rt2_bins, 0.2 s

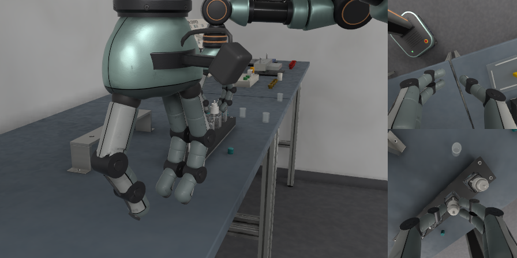R 373 -354 929, 0 -1 -100, -83 -56 0, 22, tips 0 -19 145, 12 20 146, -12 20 146. L 421 333 1013, 0 0 -100, 60 80 0, 26, tips 0 22 146, 12 -21 146, -12 -21 147. Base. Camera 374 656 1164, 5 -96 -28, -100 -5 0

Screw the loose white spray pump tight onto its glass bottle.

0 127 129 128 128 128 212 207 128 128 128 128 128 128 128 128 128 128 128 128 128 128 128 202 128 128 128 128 128 128 128 128 128 128 128 128
